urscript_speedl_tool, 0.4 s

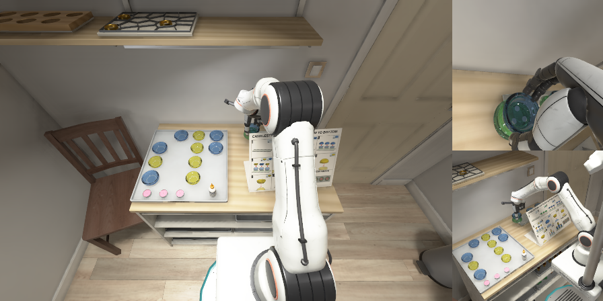R 150 712 751, 0 100 -1, 61 0 79, 78, tips 21 18 177, 34 118 178, 9 117 178, -15 60 80, -31 59 72. Base. Head 0 50. Camera 828, 0 77 64, 100 0 0

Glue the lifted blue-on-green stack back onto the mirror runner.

speedl(in_tool([-0.096, 0.109, 0.033, 0.00, -0.01, -0.05]), a=5)
rq_move(135)
set_thumb([0.000, 0.000, 0.000])
set_index([0.000, 0.000, 0.000])
set_middle([0.000, 0.000, 0.000])
set_ring([0.000, 0.000, 0.000])
set_little([0.000, 0.000, 0.000])
set_base([0.000, 0.000, 0.000])
set_head([0.00, 0.00])
